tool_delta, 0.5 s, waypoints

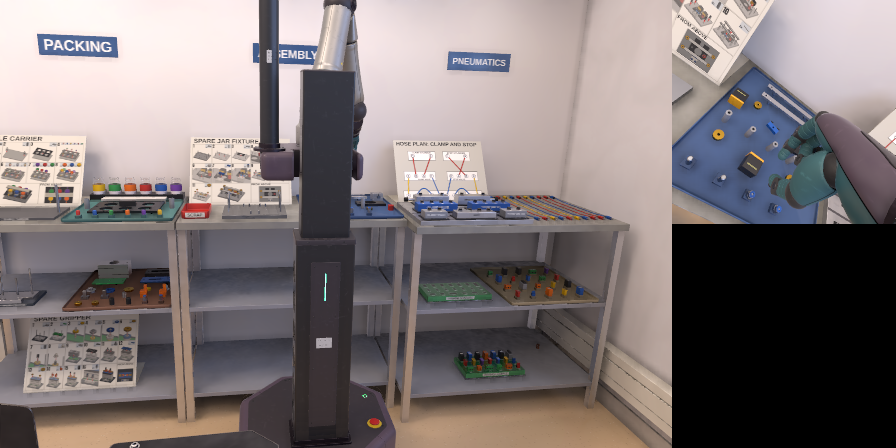R 35 269 1924, -1 100 0, -16 -1 99, 10, tips 15 29 124, 16 64 125, 6 43 74, -10 40 65, -21 39 59. Base. Camera 472, 1 25 97, 100 -3 0

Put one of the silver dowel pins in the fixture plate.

R602496622500499500504t500498501i499504501m500500501r500500501l500500501 B500500500
